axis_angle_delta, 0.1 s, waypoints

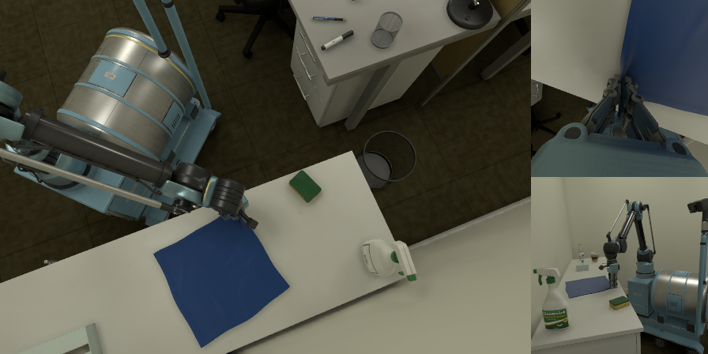R 171 665 22, 0 1 -100, 84 -54 0, 4. Camera 276 811 1099, -22 -9 -97, -40 92 0

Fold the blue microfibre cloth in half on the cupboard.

position: 0.4 -0.3 -0.1; rotation: 0.20 -0.29 -0.93 0.5; gripper: 0.2
